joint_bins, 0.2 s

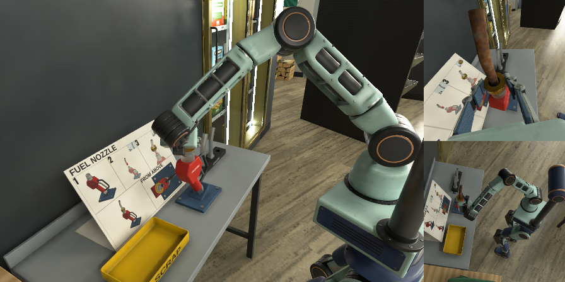R joints -30 44 34 93 104 -86 136, 518 278 285, 61 -55 -58, -67 -74 0, 54. Torso joints 380. Camera -152 719 720, 68 -56 -47, -64 -77 0

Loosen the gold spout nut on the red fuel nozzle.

146 97 133 186 90 179 125 73 128
